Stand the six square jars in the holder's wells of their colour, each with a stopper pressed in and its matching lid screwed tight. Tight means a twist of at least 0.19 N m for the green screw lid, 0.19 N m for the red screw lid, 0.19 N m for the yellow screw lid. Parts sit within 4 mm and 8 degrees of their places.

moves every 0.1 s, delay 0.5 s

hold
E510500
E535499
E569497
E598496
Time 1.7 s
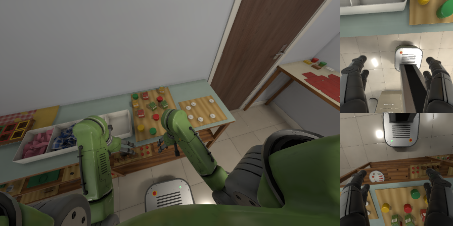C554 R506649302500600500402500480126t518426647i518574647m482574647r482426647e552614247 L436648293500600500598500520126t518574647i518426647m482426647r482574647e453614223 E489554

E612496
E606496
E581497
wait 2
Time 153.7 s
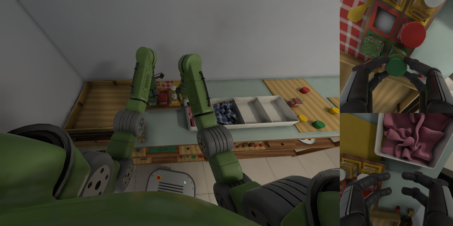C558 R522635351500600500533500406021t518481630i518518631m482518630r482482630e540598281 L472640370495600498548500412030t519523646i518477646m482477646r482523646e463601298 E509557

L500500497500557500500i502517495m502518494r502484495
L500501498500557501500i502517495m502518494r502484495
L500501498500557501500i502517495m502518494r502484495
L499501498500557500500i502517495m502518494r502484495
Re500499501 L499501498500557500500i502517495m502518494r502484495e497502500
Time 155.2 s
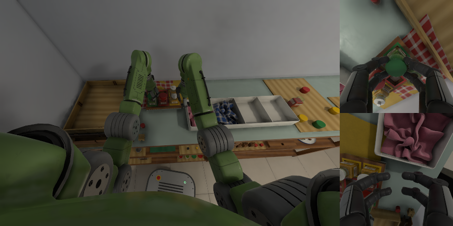C558 R522634352500600500533500406021t518481630i518518631m482518630r482482630e540597281 L471640370504600503437500578029t518522646i518477646m482477646r482522646e460592293 E509557

L500501499499557500500i502517495m502518494r502484495
L501501499500557501500i502517495m502518494r502484495
L501501499500557500500i502517495m502518494r502484495
L500500499500554500500i502517494m502518494r503484495
L500500499500547500500i502517494m502518494r503484495
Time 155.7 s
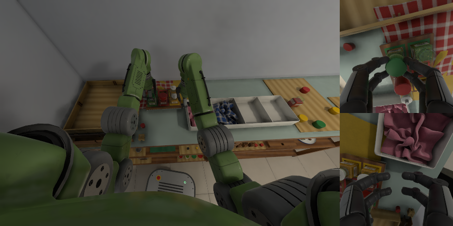C558 R522634352500600500533500406021t518481630i518518631m482518630r482482630e540597281 L471640370505600498538500592029t519522646i518477646m482477646r482522646e460586295 E509557

L500500499499535500500t500493498i502510497m502511497r502490497
L500499499499518500500t500499500i500502500m500502500r500498500
L500498499500499500500t500501500i500499500m500499500r500501500
L500497499501479501500t500501500i500499500m500499500r500501500
L500497499501462501500t500502500i500498500m500498500r500502500
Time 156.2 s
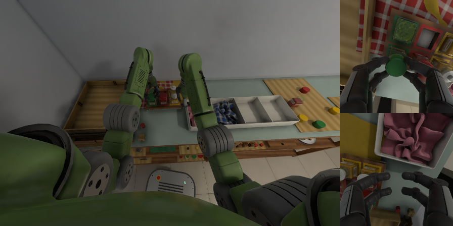C558 R522634352500600500533500406021t518481630i518518631m482518630r482482630e540597281 L472640370500600495599500514029t519522646i518477646m482477646r482522646e461586297 E509557

L500497498501450500500t500502500i500497500m500498500r500502500
L500497498501443500500t499505500i500494500m500495500r500506500
L500498498501441501500t499505500i500494500m500495499r500507499
L500499498501441501500i500496501m500496500r500505500
L500500499500441501500i500499500r500502500
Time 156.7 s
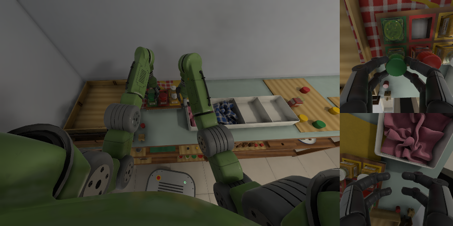C558 R522634351500600500533500406021t518481630i518518631m482518630r482482630e541597281 L472640370500600495599501512033t519525646i518475646m482475647r482524647e462588297 E509557

L500500499500441501500
L500499498500442501500i500501500e501507499
L501499498500441501500
L501499498500441501500e501503502
L501499498500441501500e501499501
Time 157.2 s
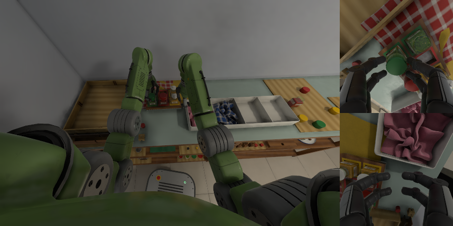C558 R522634352500600500533500406021t518481630i518518631m482518630r482482630e541597281 L472639370503600499537500593046t518530646i518468646m482469646r482531646e461597297 E509557

L500499499500441501500e501497502
L500499499499441501500e501498503
L501499499499441500500e501498504
L501499499500441500500e500499503
L500499499500441500500e500499502
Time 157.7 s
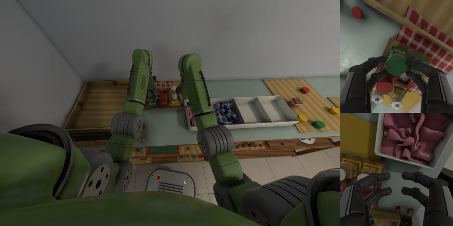C558 R522635352500600500533500406021t518481630i518518631m482518630r482482630e541598281 L472640370501600501434500575045t518531646i518469646m482469647r482531646e461600296 E509557

L500499498500441500500e500500502
L501499498500441500500e500500502
L501499499500441500500e500500502
L500499499501441500500e500499502
L500499499501441500500e500500501
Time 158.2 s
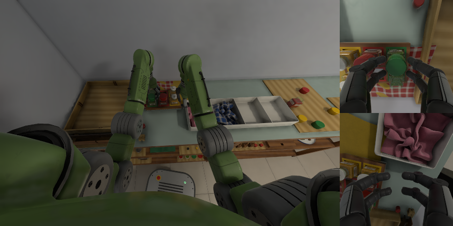C558 R522635352500600500533500406021t518481630i518518631m482518630r482482630e541598281 L472640370500600500404500473045t518531646i518469646m482469647r482531646e462600297 E509557

L500500499500441500500e500503502
L500501499500445500500t500497500i500504500m500504500r500496500
L500502498500457500500t500491500i500510500m500510500r500490500
L501501498501472500500t500489500i500512500m500512500r500488500
L501500499500487500500t500489500i500508500m500512500r500488500
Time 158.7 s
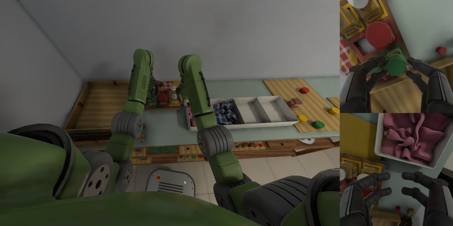C558 R522635352500600500533500406021t518481630i518518631m482518630r482482630e540598281 L472640370500600500482500402045t518531646i518469646m482469647r482531646e462600297 E509557

L500500498500496500500t500498499i500505498m500504498r500497499
Lt500494497i500512495m500511495r500491496
Lt500489495i500520492m500519492r500484493
Lr500483493
L500500499500508500500t500493498i500512497m500511497r500489497
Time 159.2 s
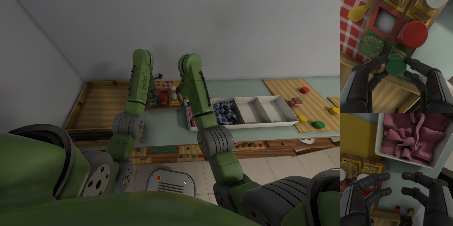C558 R522635351500600500533500406021t518481630i518518631m482518630r482482630e540598281 L472641370500600500557500418033t518524647i518475647m482475647r482524647e462603298 E509557

L500500499500522500500
L500500498500537500500t500492497i500513496m500512496r500488496
L500501499500549500500t500491497i500515495m500514496r500486495
L501501499500556500500t500492497i500514496m500512496r500488496
L501500498500558500500t500491497i500515495m500514496r500486496
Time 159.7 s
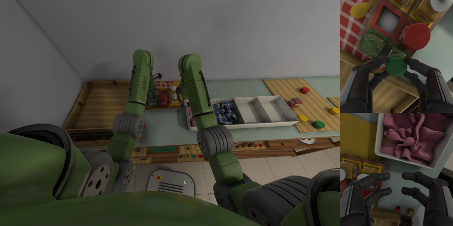C558 R522635351500600500533500406021t518481630i518518631m482518630r482482630e540598281 L472641370500600500557500418031t518523646i518476646m482477646r482523646e462603297 E509557

L500500498500559500500t500490497i500517495m500516495r500484495
L500501498500559500500t500489496i500518494m500517494r500483494
L500501498500558500500
L500500498500558500500
L500500498500558500500e501495501
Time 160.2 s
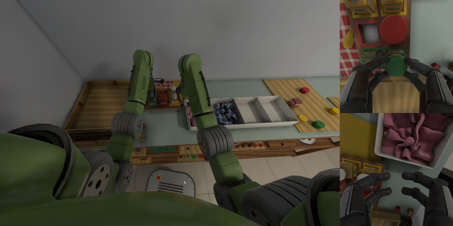C558 R522635352500600500533500406021t518481630i518518631m482518630r482482630e540598281 L472641370500600500478500402031t519523646i518476646m482477646r482523646e461599296 E509557

L500501499500558501500
L501501499500558501500e501500502
Re500500502 L500500498500558500500e500504502
L500500498500558500500e500502501
L500500498500558500500e500499502
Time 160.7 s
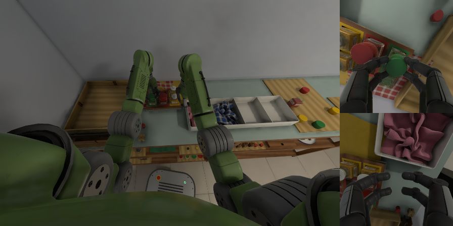C558 R522635352500600500533500406021t518481630i518518631m482518630r482482630e540598281 L471641370500600500403500476031t519523645i518476646m482477646r482523645e461595295 E509557

L500500498500559500500e500500502
L500500499500558500500e500501502
L500500499500558500500e501502502
L500500498500559500500e500500502
L500500498500552500500
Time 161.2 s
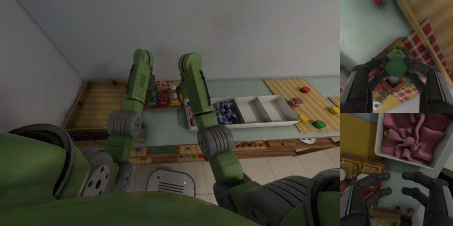C558 R522634352500600500533500406021t518481630i518518631m482518630r482482630e540597281 L472641370500600500434500575031t519523645i518476646m482477646r482523645e461594295 E509557

L500500498500540500500
L500500498500532500500
L500500499500530500500i501518494m501515495r501483495
L500500499500529500500
L500500498500529500500
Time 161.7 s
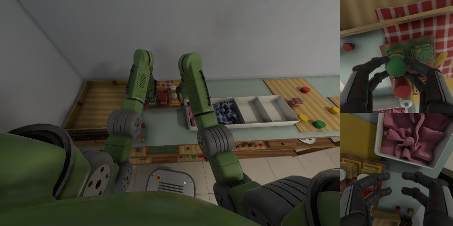C558 R522634352500600500533500406021t518481630i518518631m482518630r482482630e540597281 L472641370500600500536500593031t519523645i518476646m482477646r482523645e461593295 E509557

L500500499500530500500
L500500499500530500500i501519494m501512496r501483494
L500499499500526500500
L500499499500499500500t496492497i501519493m501511496r501483494
Lt494491497i502520494m502509497r502484495
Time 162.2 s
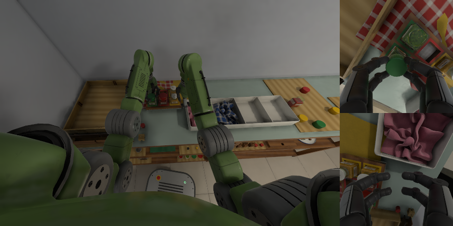C558 R522634352500600500533500406021t518481630i518518631m482518630r482482630e540597281 L472641370500600500582500557031t519523645i518476646m482479645r482524646e461590294 E509557

Lt495490497i502519494m502509497r502485495
Li502518494m502510496r502485495
Li502518494m502510496r502485495
Lt498490497i502516495m502509497r502487496
R507499499500502500500 Lt499496499i501508498m501504499r501494498
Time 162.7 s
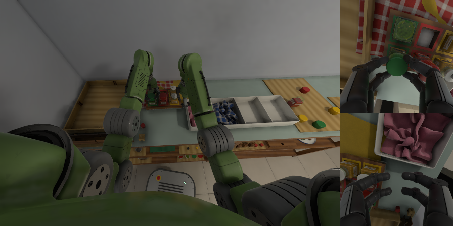C558 R522634352500600500533500406021t518481630i518518631m482518630r482482630e540597281 L472641370500600500593500537030t522523645i518477646m482481645r482521645e461590294 E509557

R516499500500505501500 L500498499t500501500i500500501m500500501r500501500
R531499500500510502500e514497499 L500497500i500499500m500499500e501503503
R547497501500515502500 L501495500t499502500i500498500m500498500r500501500e501503504
R557497501499519503500 L503489499500500500500t499502500m500497500r500502500e501500503
R561497501499520503500 L506483498500497500500t499504500i500497500m500496500r500504500e503497504
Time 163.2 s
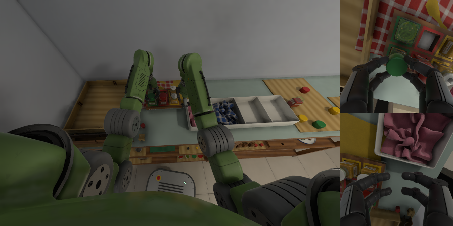C558 R523634352500600500532500405021t518481630i518518631m482518630r482482630e541597281 L472641370500600500593500536030t522523646i518477646m482481645r482522645e461590294 E509557

R562497501500520503500 L520480495500487500500t498507500i500494499m500490500r500508500
R561497501501520503500e526496503 L537480492500475500500t497507500m500489500
R561497501501521503500e526493503 L549484491500466500500t498503501i500496500m500493501r500504501
R562497501501521503500e527493505 L556491490500462500500r500502501
R562498501501520502500e527493506 L558496490500460500500e515504504
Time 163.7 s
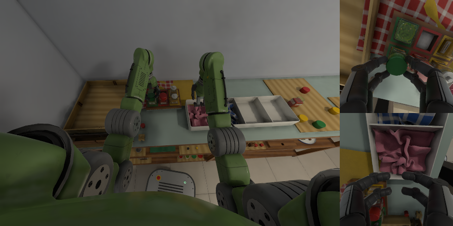C558 R548633352495600500504500400021t518481630i518518631m482518630r482482630e552596280 L473637370500600500593500537038t521527646i518473647m482477646r482525646e462590295 E509557

R561497502501520502500 L558495490500460500500
R560496502502520502500 L557495489500459500500
R560497501502520502500 L557496489500459499500e529498506
R560497501502521502500 L557495489500459499500
R560497501503521502500e518500506 L557495489500460499500e532494507
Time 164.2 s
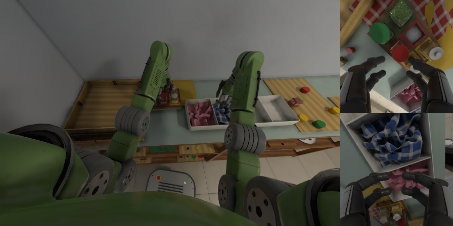C558 R581631354489599504466500406021t518481630i518518631m482518630r482482630e566593281 L498630366500600500554500584048t519532647i518468646m482468647r482532647e472589296 E509557

R558498501503520501500 L557495490501460499500
R556500501503519501500 L556495490501459499500
R543503501503515501500e518499504 L554497490501460499500e534493507
R525508500502509500500 L551500490501462499500
R510506500501504499500 L539503492501471499500
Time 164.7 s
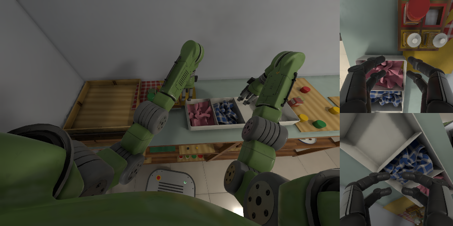C558 R615630356487599511433500426021t518481630i518518631m482518630r482482630e583591285 L530628360499600500480500598048t519532647i518468646m482468647r482532647e489587299 E509557

R502502499 L523506495501482498500
L509506497500491498500
hold
R497498499500500500500
R498499499
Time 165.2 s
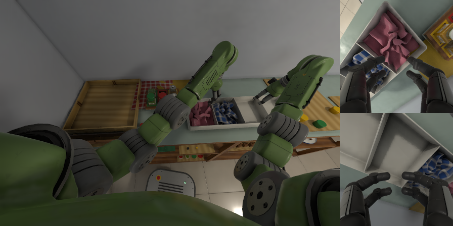C558 R634633356488598517418500443021t518481630i518518631m482518630r482482631e594590287 L558627356498600500422499563048t519532647i518468646m482468647r482532647e506584302 E509557

hold
hold
hold
R497498499 L496500500
R496498499
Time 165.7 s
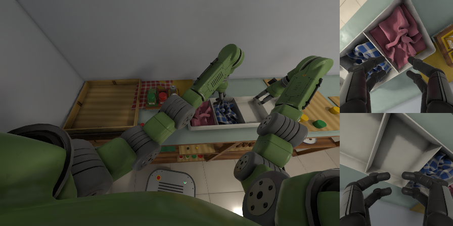C558 R635633356488598517418500443021t518481630i518518631m482518630r482482631e594590287 L561629355500600500418500557048t519532647i518468646m482468647r482532647e508585302 E509557

hold
hold
R499499499 L498499498
hold
L498499499 B501498500
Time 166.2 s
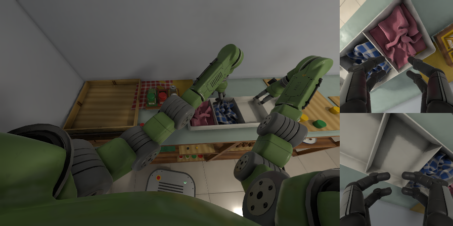C558 R634633356488598517418500443021t518481630i518518631m482518630r482482631e594590287 L561629356500600500418500557048t519532647i518468646m482468647r482532647e507586302 E509557

B502494499
B503490498
B505486497
B506481497
B508477496
